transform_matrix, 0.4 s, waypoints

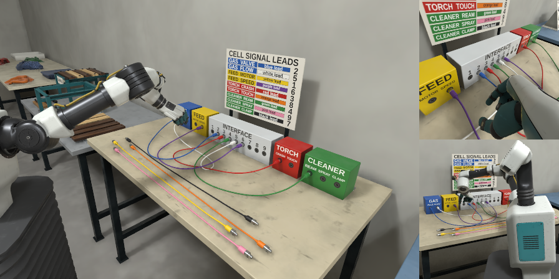R 456 -633 118, 43 -25 -87, -50 -87 0, 13, tips 15 27 124, 15 67 125, 7 43 74, -10 40 66, -21 39 59. Base. Camera -765 -578 587, 90 -14 -42, -15 -99 1
matrix: 0.748 -0.502 0.434 0.456 -0.436 -0.865 -0.248 -0.633 0.500 -0.004 -0.866 0.118; gripper: 0.013; thumb: 0.015 0.027 0.124; index: 0.015 0.067 0.125; middle: 0.007 0.043 0.074; ring: -0.010 0.040 0.066; little: -0.021 0.039 0.059
base: 0.000 0.000 0.000

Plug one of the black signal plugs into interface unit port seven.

matrix: 0.749 -0.501 0.434 0.456 -0.436 -0.866 -0.246 -0.634 0.499 -0.004 -0.867 0.117
base: -0.101 -0.040 0.175
